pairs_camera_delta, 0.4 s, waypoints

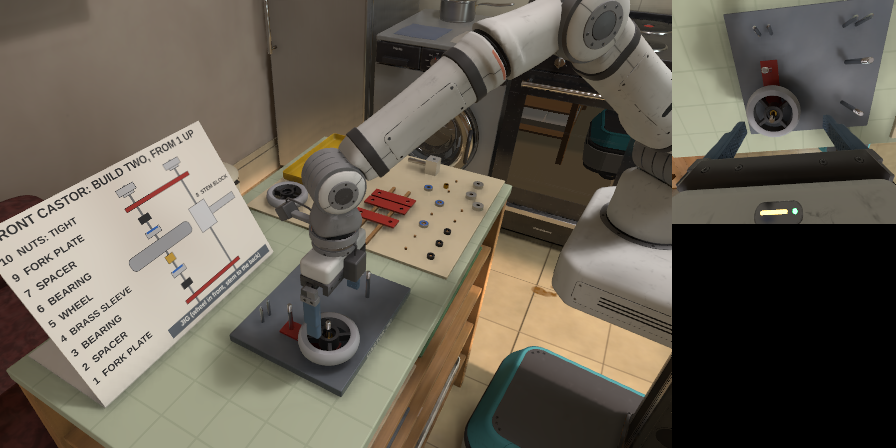R -2 125 766, 1 81 59, 51 -51 69, 110. Camera 1453, -1 -81 -59

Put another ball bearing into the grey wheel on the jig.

position x=+74 y=-86 z=+94 rotation rx=+0.0 ry=+0.0 rz=-0.1
